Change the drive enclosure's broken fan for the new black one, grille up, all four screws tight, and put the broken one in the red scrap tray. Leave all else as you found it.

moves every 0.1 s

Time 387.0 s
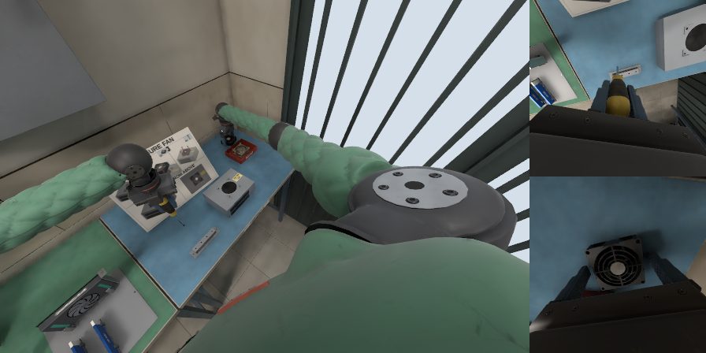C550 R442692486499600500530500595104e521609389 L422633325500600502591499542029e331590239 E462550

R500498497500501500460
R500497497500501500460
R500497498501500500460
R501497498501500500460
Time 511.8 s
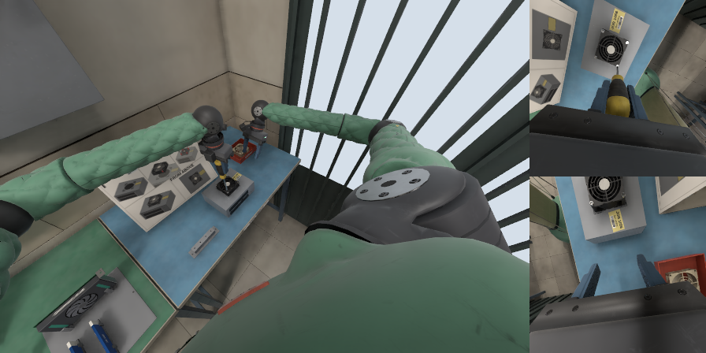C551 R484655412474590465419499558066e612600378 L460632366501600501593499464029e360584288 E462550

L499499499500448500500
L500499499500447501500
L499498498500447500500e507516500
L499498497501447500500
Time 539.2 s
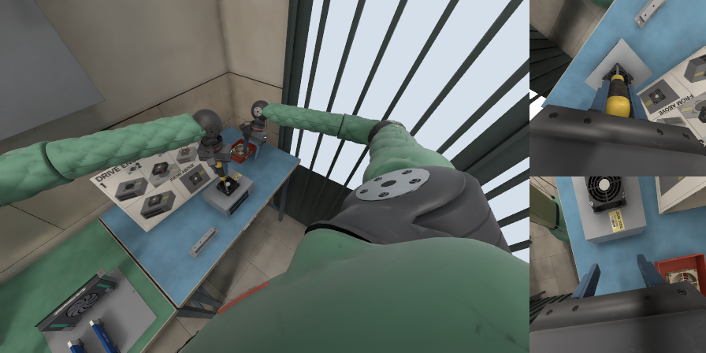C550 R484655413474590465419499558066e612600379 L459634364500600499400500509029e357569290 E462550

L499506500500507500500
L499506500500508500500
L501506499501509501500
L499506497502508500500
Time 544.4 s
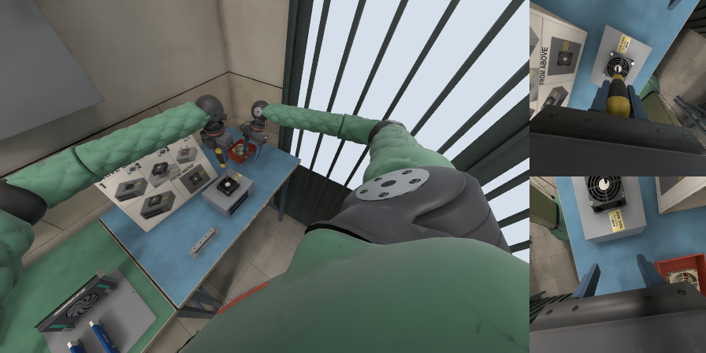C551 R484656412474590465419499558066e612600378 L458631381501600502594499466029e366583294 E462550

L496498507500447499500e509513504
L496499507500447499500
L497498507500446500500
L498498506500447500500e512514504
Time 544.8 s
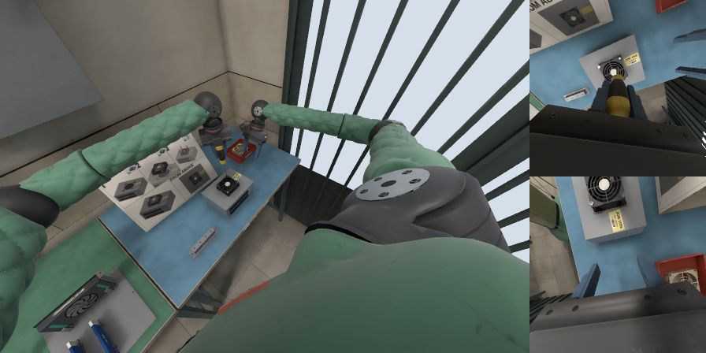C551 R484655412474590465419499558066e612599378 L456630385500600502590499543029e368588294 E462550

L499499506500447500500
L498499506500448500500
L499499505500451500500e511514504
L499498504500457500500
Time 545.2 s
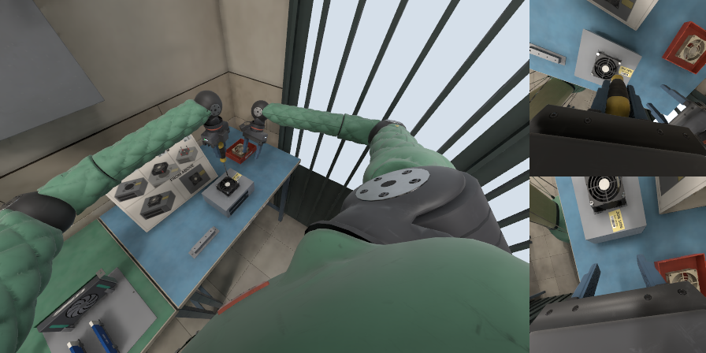C551 R484655412474590465419499558066e612600378 L455631388499600501536499593029e371594295 E462550

L499498502501466500500
L500499500501477500500
L500499500500486500500
L499497500500493500500
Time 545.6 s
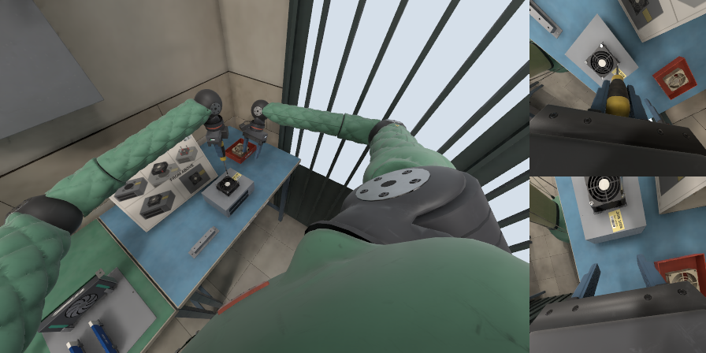C551 R484655412474590465419499558066e612599378 L455631390499600501499499600029e373598295 E462550

L500498499
hold
hold
L498498497
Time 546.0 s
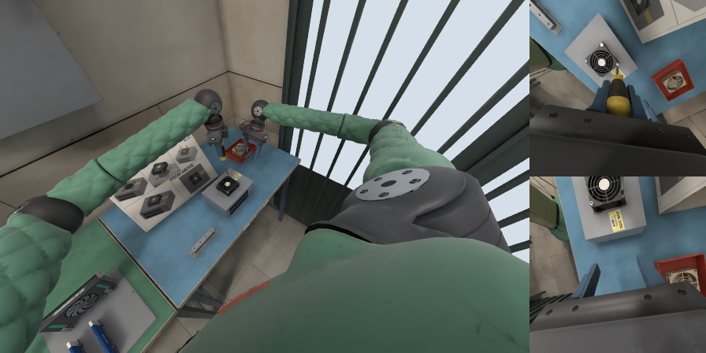C551 R484655412474590465419499558066e612599378 L455631390499600501496499600029e373598295 E462550

L497498496
hold
hold
hold
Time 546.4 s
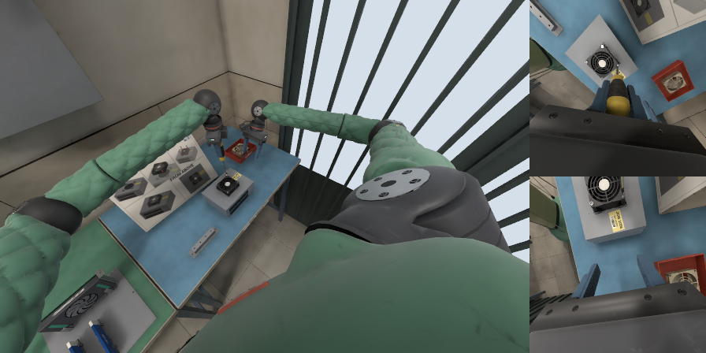C551 R484655412474590465419499558066e612599378 L454631389499600501496499600029e373598294 E462550

hold
L499500499
L499501499
L499503498
L499503498
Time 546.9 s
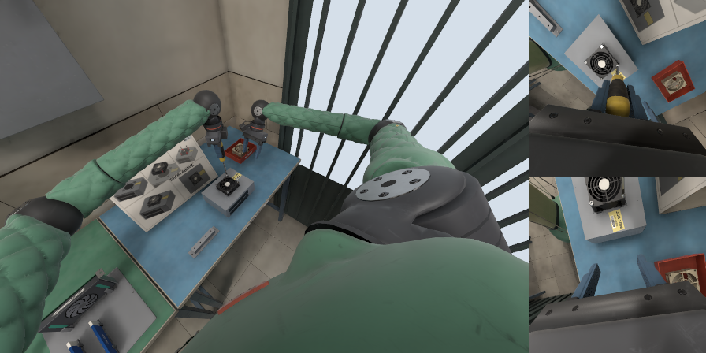C551 R484655412474590465419499558066e612599378 L454632389499600501496499600029e373598294 E462550

L500503498
L500502498
L500502498
hold
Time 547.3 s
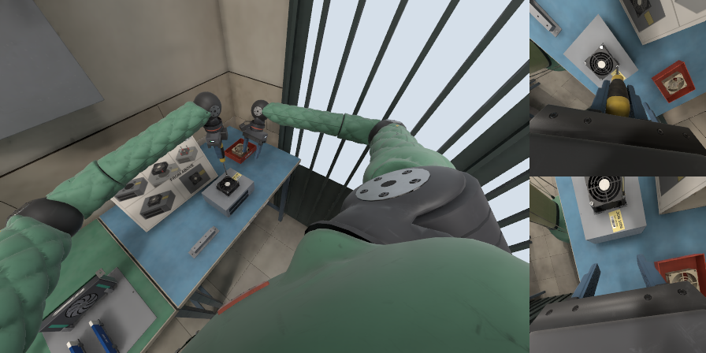C551 R484655412474590465419499558066e612600378 L454633390499600501497498600029e373599294 E462550

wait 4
L500501498
hold
hold
L500501499500505500500
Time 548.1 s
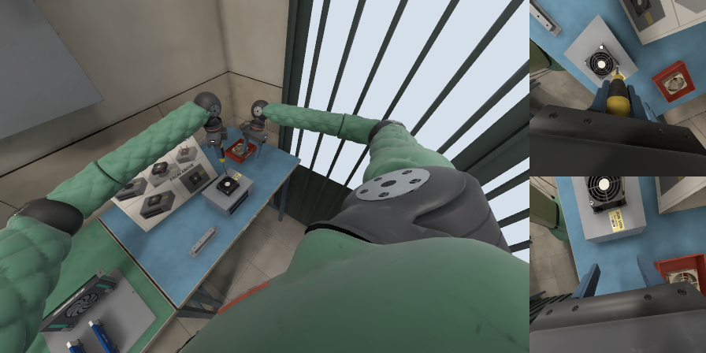C551 R484655412474590465419499558066e612600378 L454633390499600501496499600029e373599294 E462550

L500501499500515500500
L500502499500525500500
L500501500500532500500
L500501500500536500500
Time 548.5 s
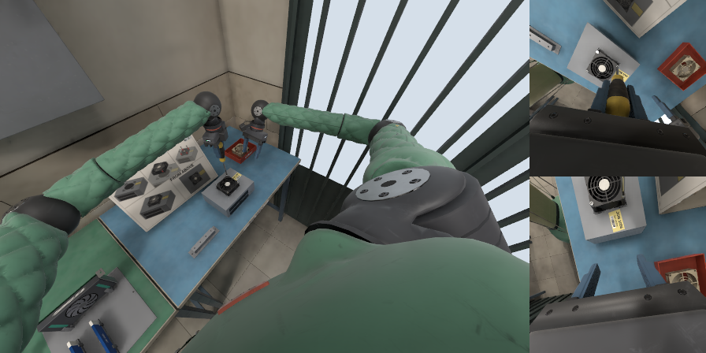C551 R484655412474590465419499558066e612600378 L454633390499600501529499596029e372596295 E462550

L500501498501538500500
L501501498501539500500
L501501498501538500500
L501501499500538500500
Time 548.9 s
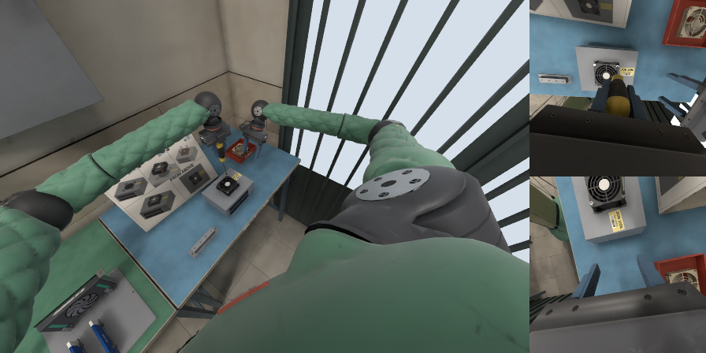C551 R484655412474590465419499558066e612600378 L455633390500600502575499566029e371592295 E462550

L501501499500538500500
L501501499500538500500
L501501497501538500500
L501501497501538500500
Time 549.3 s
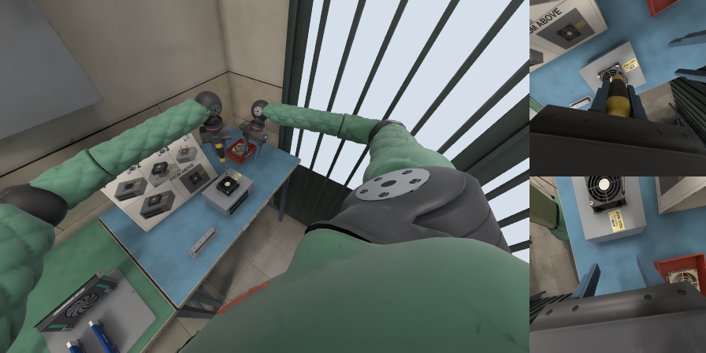C551 R484655412474590465419499558066e612600378 L455633390501600502599499516029e370588296 E462550

L501501498500538500500
L501501498500538500500
L501502498500538500500
L501502497500538500500
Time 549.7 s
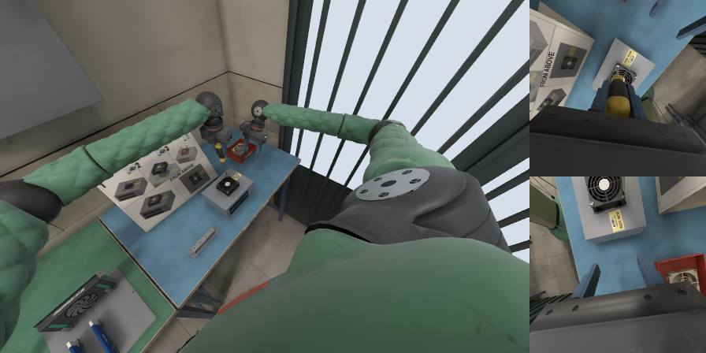C551 R484655412474590465419499558066e612600378 L456633390501600502592499462029e369585297 E462550

L501501497500538500500
L501501497500538500500
L501501497500538500500
L500501497500538500500
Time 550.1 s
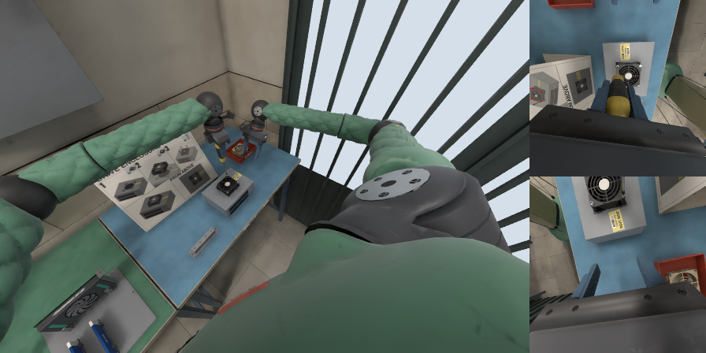C551 R484655412474590465419499558066e612600378 L456633390502600501558500419029e369582297 E462550

L500502496500538500500
L500501496500538500500
L500501496500539500500
L499501496500537500500
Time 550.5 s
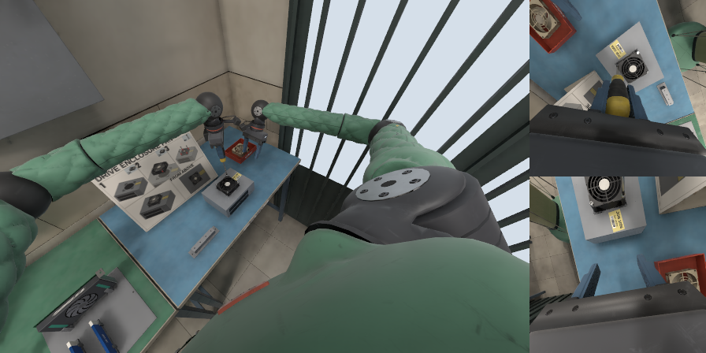C551 R484655412474590465419499558066e612600378 L456633389502600501506501400029e367579297 E462550

L499502496500538500500
L500502498499538501500
L500501498499537501500
L500501498499538501500
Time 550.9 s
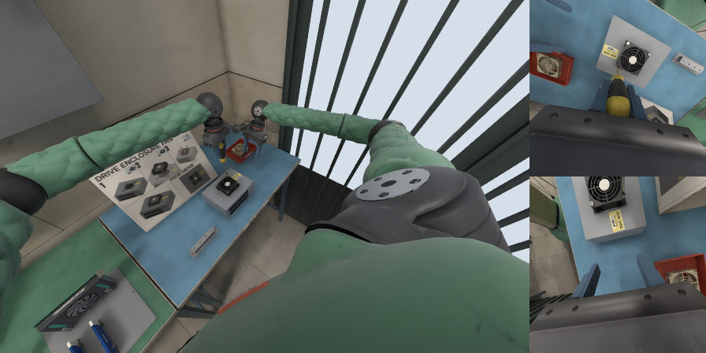C551 R484655412474590465419499558066e612600378 L456633389501600500453501412029e367576297 E462550

L498501497500538500500
L498502497500539500500
L498502497500538500500
L499501497500538501500
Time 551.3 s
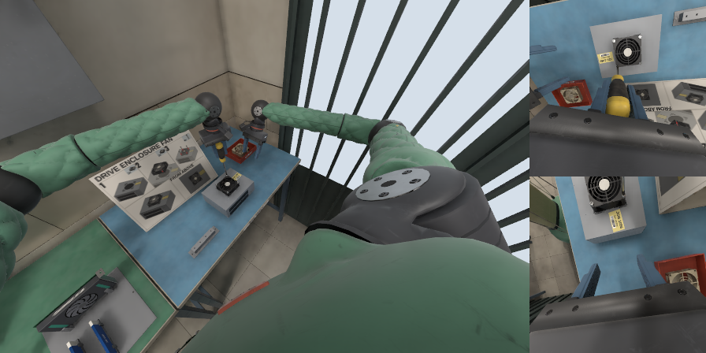C551 R484655412474590465419499558066e612600378 L455633388501600500413501451029e366574297 E462550

L499501498500535501500
L499501498500530501500
L500501498500523501500
L499501498500512500500
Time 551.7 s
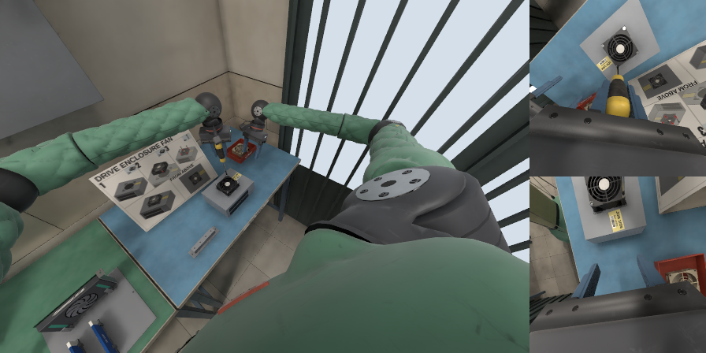C551 R484655412474590465419499558066e612600378 L455633388500600500400500492029e366573297 E462550

L499501498500504500500
hold
hold
L500497498
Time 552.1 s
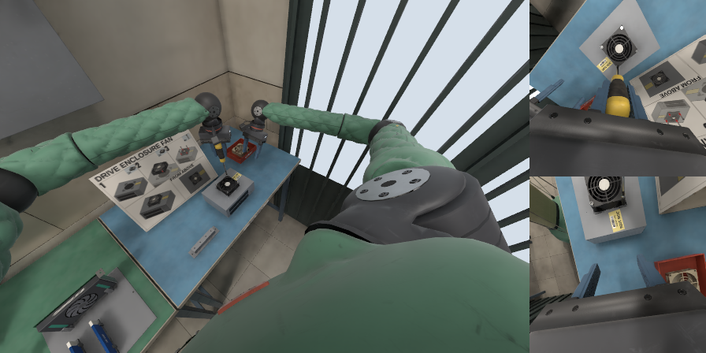C551 R484655412474590465419499558066e612600378 L455633388501600500400501496029e366573297 E462550

L500495498
L500494498
L500494498500499500500
L500495498500490500500
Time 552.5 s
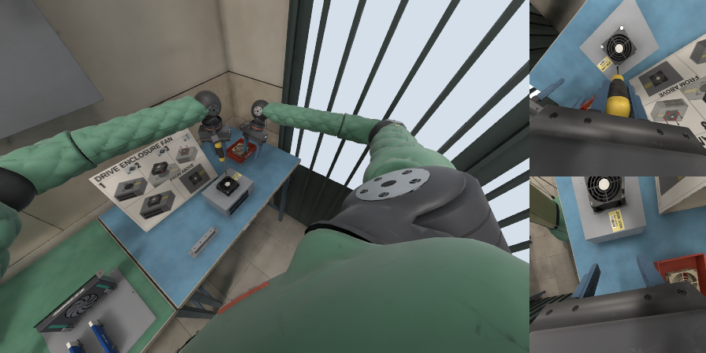C551 R484655412474590465419499558066e613599378 L455631388500600499400500494029e366572297 E462550

L500497498500477500500
L501498498500463500500
L502498498500453500500
L502498499500449500500e507510504
